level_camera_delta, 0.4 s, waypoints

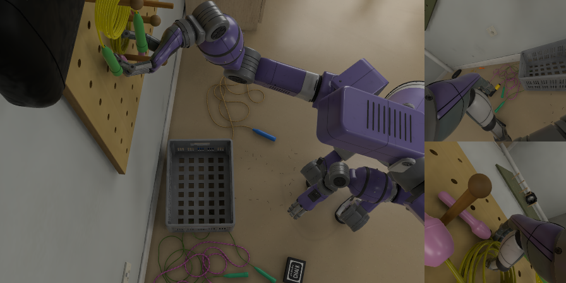R -196 806 506, -95 -30 5, -11 17 -98, 39, tips 15 20 125, 21 74 125, 4 74 125, -12 75 122. L 362 1627 349, 0 100 0, 78 0 62, 96, tips 15 12 123, 21 -106 124, 4 -106 125, -13 -107 122. Camera 2034, 1 94 34, 100 -1 0

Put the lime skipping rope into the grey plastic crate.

R501500501500500500489t500506500i500495500m500495500r500495500 L500500500
